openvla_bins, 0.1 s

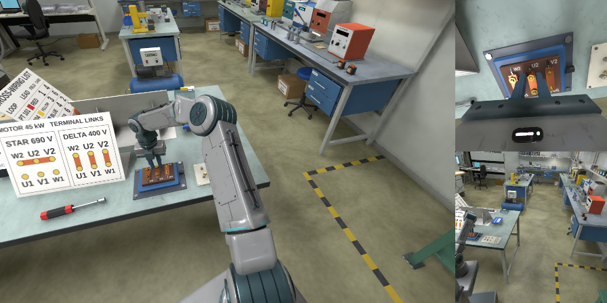R -306 60 893, 0 73 68, 99 -10 11, 21. Base. Camera 723, 0 -73 -68

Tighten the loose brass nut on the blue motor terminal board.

128 128 128 130 123 123 19 128 128 128
